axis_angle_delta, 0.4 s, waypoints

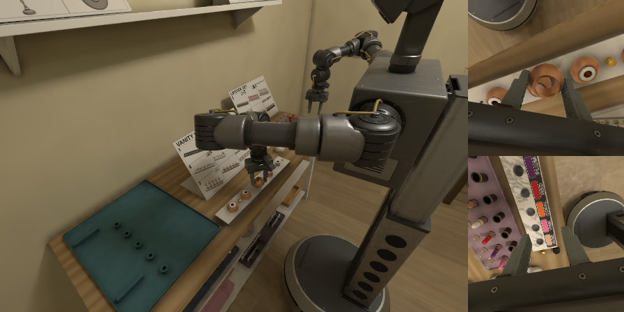R 374 -421 181, 0 0 -100, -100 4 0, 45. L 410 158 82, 0 0 -100, 63 78 0, 48. Base. Camera 65 755 722, 50 -63 -59, -81 -58 -7

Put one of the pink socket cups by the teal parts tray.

right position: 0.0 0.0 0.0
left position: 0.2 10.2 0.1; rotation: 0.01 0.03 1.00 4.1; gripper: 4.4
base: 0.0 0.0 0.0
